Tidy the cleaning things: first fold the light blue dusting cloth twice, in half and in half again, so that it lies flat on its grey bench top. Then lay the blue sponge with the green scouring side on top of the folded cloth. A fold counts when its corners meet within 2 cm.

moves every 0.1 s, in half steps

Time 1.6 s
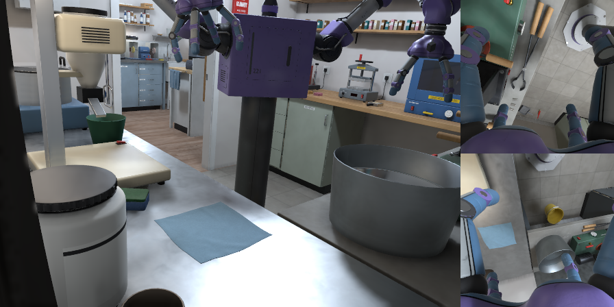C518 R487507517529596505595472485162t500407679i646500657m500589679r354500657 L662528546500600500404500473195t500610679i610500679m500390679r390500679

R592486457490486463500t500507500m500488500
R591494451490488461500t500508500m500489500
R587502449490488459500t500508500m500489500
R587508449488490461500t500508500m500488500
R585510451486494461500t500508500m500488500
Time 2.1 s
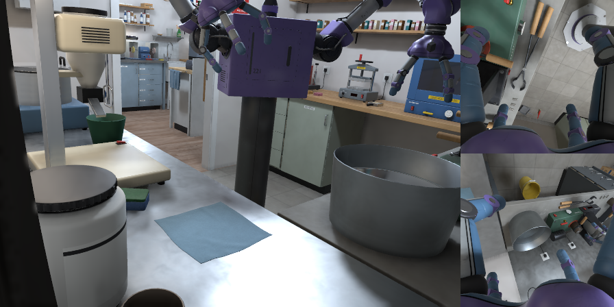C518 R511506504557582503582443500133t500419679i646500657m500572679r354500657 L662528546500600500404500473195t500610679i610500679m500390679r390500679

R582510453484498461500t500508500m500488500
R574510454480502461500t500508500m500488500
R566508456476506465500t500508500m500488500
R554502465472512471500t500511500m500488500
R542500472471518478500t500512500m500488500
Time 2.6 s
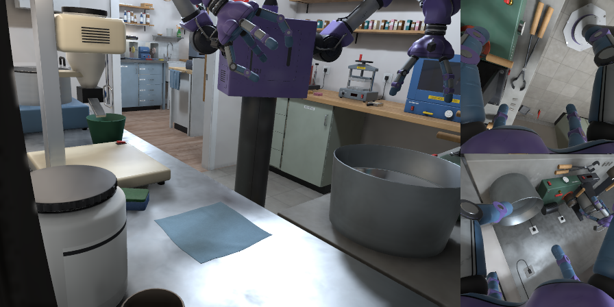C518 R529508493578561486563423511101t500433679i646500657m500554679r354500657 L662529546500600500404500473195t500610679i610500679m500390679r390500679

R527500478469522486500t500512500m500487500
R513506483472524494500t500512500m500487500
R497514488476524499500t500512500m500487500
R483524489480524505500t500512500m500487500
R473534485482526507500t500512500m500487500
